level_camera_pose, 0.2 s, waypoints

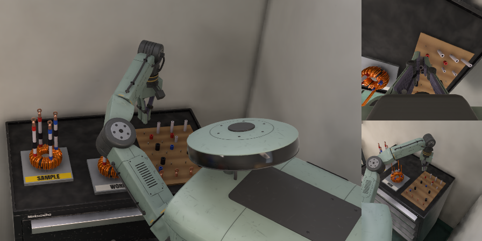R -5 1153 1705, 0 100 0, 81 0 59, 6. Base. Camera 1244, 6 56 83, 99 -10 0
R499788676500600500581500559006 B500500500

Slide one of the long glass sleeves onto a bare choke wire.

R498780666500600500581500559000
